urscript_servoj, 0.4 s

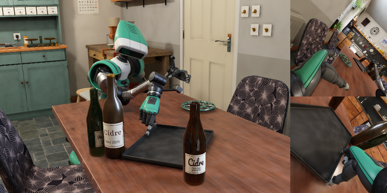R joints 95 45 -7 48 -9 -98 41, 616 -680 771, -14 -3 -99, 14 -99 1, 69, tips 15 -9 122, 11 106 123, 6 43 75, -10 40 66, -22 39 59. L joints 40 38 -7 133 75 -46 67, 542 50 853, -3 -99 -13, -100 3 -3, 96, tips 15 12 123, 21 -106 124, 4 -106 125, -13 -107 122, -28 -104 102. Torso joints 22. Camera 1050 -1851 1238, -35 90 -25, 93 36 -3
servoj([1.6649, 0.7775, -0.1236, 0.8385, -0.1508, -1.7061, 0.7222]) # right
rq_move(71) # right
set_thumb([0.015, -0.009, 0.122]) # right
set_index([0.011, 0.106, 0.123]) # right
set_middle([0.006, 0.043, 0.075]) # right
set_ring([-0.010, 0.040, 0.066]) # right
set_little([-0.022, 0.039, 0.059]) # right
servoj([0.7031, 0.6616, -0.1181, 2.3246, 1.3092, -0.8033, 1.1671]) # left
rq_move(0) # left
set_thumb([0.015, 0.012, 0.123]) # left
set_index([0.021, -0.106, 0.124]) # left
set_middle([0.004, -0.106, 0.125]) # left
set_ring([-0.013, -0.107, 0.122]) # left
set_little([-0.028, -0.104, 0.102]) # left
set_torso([0.022])

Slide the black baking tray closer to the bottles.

servoj([1.7490, 0.7965, -0.1113, 0.8248, -0.1633, -1.7047, 0.7154]) # right
rq_move(73) # right
set_thumb([0.015, -0.011, 0.123]) # right
set_index([0.014, 0.107, 0.123]) # right
set_ring([-0.010, 0.040, 0.065]) # right
set_little([-0.021, 0.039, 0.059]) # right
servoj([0.6999, 0.6621, -0.1178, 2.3249, 1.3090, -0.8018, 1.1647]) # left
